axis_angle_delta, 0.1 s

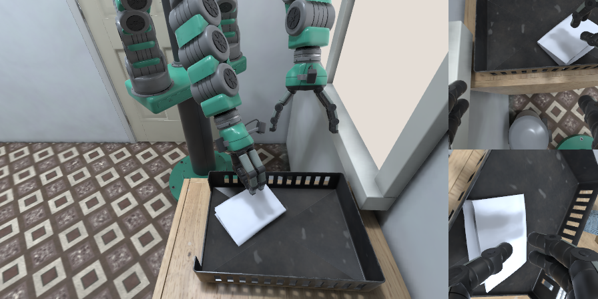R 740 -334 894, 58 -12 -80, 79 -16 60, 17, tips 0 -21 146, 12 13 147, -12 13 147. L 741 -151 963, 32 -34 -88, -80 -60 -6, 126, tips 0 72 145, 12 -71 146, -12 -71 147. Camera 963 -591 1326, -57 46 -68, 68 73 -7

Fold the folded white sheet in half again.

right position: 1.0 -0.1 -0.6; rotation: 0.09 -0.98 0.17 0.2; thumb: 0.0 0.0 0.0; index: 0.0 0.0 0.0; middle: 0.0 0.0 0.0
left gripper: 12.6; thumb: 0.0 0.0 0.0; index: 0.0 0.0 0.0; middle: 0.0 0.0 0.0
